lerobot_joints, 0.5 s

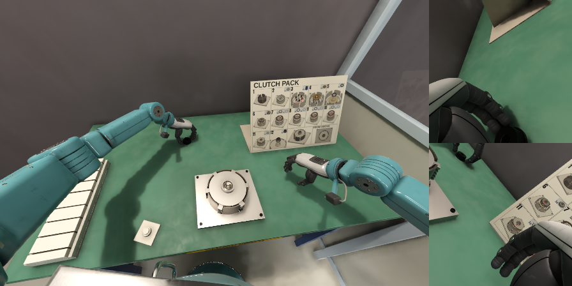R joints 22 61 -31 122 49 -52 15, 445 -246 68, 10 6 -99, 85 52 12, 40, tips 15 19 124, 23 74 125, 7 74 125. L joints 66 27 -64 53 82 -51 -34, 628 190 17, 0 0 -100, -67 74 0, 42, tips 15 -19 124, 24 -75 125, 6 -75 125. Torso joints 340. Base. Camera 136 8 545, 67 7 -74, 10 -100 0
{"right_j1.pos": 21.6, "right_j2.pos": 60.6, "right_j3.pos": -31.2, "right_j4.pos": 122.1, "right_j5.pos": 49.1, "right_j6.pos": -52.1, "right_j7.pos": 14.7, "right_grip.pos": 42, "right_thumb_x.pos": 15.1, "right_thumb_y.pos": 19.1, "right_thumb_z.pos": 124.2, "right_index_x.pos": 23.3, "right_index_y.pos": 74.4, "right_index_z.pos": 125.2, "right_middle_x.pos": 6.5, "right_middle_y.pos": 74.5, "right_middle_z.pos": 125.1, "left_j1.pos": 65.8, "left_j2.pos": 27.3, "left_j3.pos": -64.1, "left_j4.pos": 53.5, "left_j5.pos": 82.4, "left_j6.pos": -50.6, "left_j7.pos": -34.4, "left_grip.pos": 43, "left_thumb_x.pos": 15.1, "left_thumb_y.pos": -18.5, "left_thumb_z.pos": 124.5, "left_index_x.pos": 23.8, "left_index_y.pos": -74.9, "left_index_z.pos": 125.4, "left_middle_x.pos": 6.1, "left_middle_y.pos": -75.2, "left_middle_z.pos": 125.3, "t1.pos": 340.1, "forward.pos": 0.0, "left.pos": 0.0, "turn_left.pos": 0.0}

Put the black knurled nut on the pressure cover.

{"right_j1.pos": 21.6, "right_j2.pos": 60.6, "right_j3.pos": -31.2, "right_j4.pos": 122.1, "right_j5.pos": 49.1, "right_j6.pos": -52.1, "right_j7.pos": 14.7, "right_grip.pos": 42, "right_thumb_x.pos": 15.2, "right_thumb_y.pos": 19.1, "right_thumb_z.pos": 124.2, "right_index_x.pos": 23.3, "right_index_y.pos": 74.6, "right_index_z.pos": 125.2, "right_middle_x.pos": 6.5, "right_middle_y.pos": 74.8, "right_middle_z.pos": 125.1, "left_j1.pos": 65.8, "left_j2.pos": 27.3, "left_j3.pos": -64.1, "left_j4.pos": 53.5, "left_j5.pos": 82.4, "left_j6.pos": -50.6, "left_j7.pos": -34.4, "left_grip.pos": 15, "left_thumb_x.pos": 15.2, "left_thumb_y.pos": -25.5, "left_thumb_z.pos": 124.6, "left_index_x.pos": 23.9, "left_index_y.pos": -67.5, "left_index_z.pos": 125.5, "left_middle_x.pos": 6.1, "left_middle_y.pos": -67.7, "left_middle_z.pos": 125.5, "t1.pos": 340.1, "forward.pos": 0.0, "left.pos": 0.0, "turn_left.pos": 0.0}
